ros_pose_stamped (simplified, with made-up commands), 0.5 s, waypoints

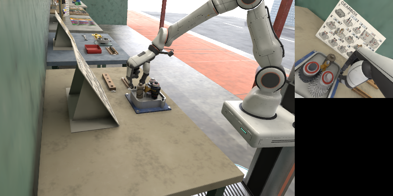R 626 -241 65, 6 2 -100, 97 23 6, 7, tips 22 46 177, 22 87 178, 9 62 97, -14 56 86, -30 56 78. Base. Camera 783 817 534, -19 -87 -45, -98 16 9
pose: {position: {x: 0.6258, y: -0.2414, z: 0.0652}, orientation: {x: 0.622, y: 0.782, z: 0.026, w: 0.018}}
gripper: {position: 0.0068}
thumb: {thumb_x: 0.0215, thumb_y: 0.0464, thumb_z: 0.1765}
index: {index_x: 0.0218, index_y: 0.0873, index_z: 0.1780}
middle: {middle_x: 0.0092, middle_y: 0.0618, middle_z: 0.0974}
ring: {ring_x: -0.0137, ring_y: 0.0564, ring_z: 0.0861}
little: {little_x: -0.0304, little_y: 0.0560, little_z: 0.0781}
base: {forward: 0.0000, left: 0.0000, turn_left: 0.000}

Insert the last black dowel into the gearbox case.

pose: {position: {x: 0.6141, y: -0.2361, z: 0.1277}, orientation: {x: 0.622, y: 0.782, z: 0.023, w: 0.017}}
gripper: {position: 0.0074}
thumb: {thumb_x: 0.0214, thumb_y: 0.0456, thumb_z: 0.1765}
index: {index_x: 0.0216, index_y: 0.0862, index_z: 0.1779}
middle: {middle_x: 0.0089, middle_y: 0.0621, middle_z: 0.1033}
ring: {ring_x: -0.0138, ring_y: 0.0571, ring_z: 0.0937}
little: {little_x: -0.0302, little_y: 0.0560, little_z: 0.0826}
base: {forward: 0.0000, left: 0.0002, turn_left: 0.000}
